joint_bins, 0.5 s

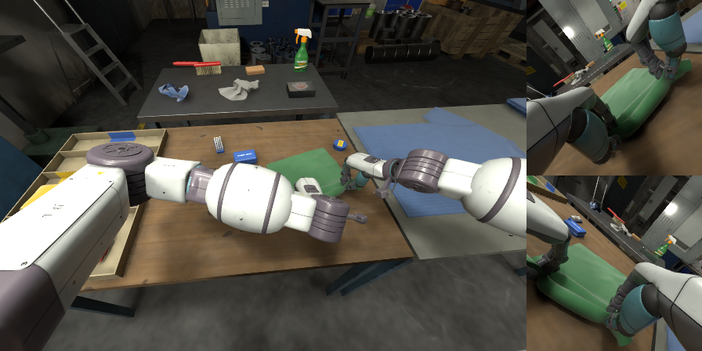R joints 57 81 -55 125 39 -38 42, 602 -345 850, 14 2 -99, 93 33 14, 1, tips 22 43 154, 30 63 155, 6 64 154. L joints 95 10 -103 116 19 -102 106, 546 -177 824, 18 3 -98, -98 1 -18, 3, tips 24 -51 149, 30 -75 153, 6 -75 152. Torso joints 454. Base. Head -6 50. Camera 205 -7 1405, 63 -6 -77, -10 -100 0

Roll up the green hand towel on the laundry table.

128 128 128 128 128 128 128 0 128 128 128 128 128 128 128 128 128 129 127 123 128 121 127 132 0 128 126 128 127 130 128 128 131 128 129 128 128 128 128 128
